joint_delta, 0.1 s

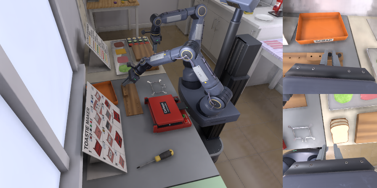R joints -26 -8 -22 102 -23 86 5, 331 -306 1021, 0 0 -100, 0 -100 0, 24. L joints -51 56 -16 80 -57 32 78, 595 -131 883, 70 -6 -71, -8 -100 0, 12. Torso joints 405. Base. Camera 662 840 1691, -14 -71 -69, -98 20 -1

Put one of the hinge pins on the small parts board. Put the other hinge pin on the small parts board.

L499505496502497494507488 B500500500
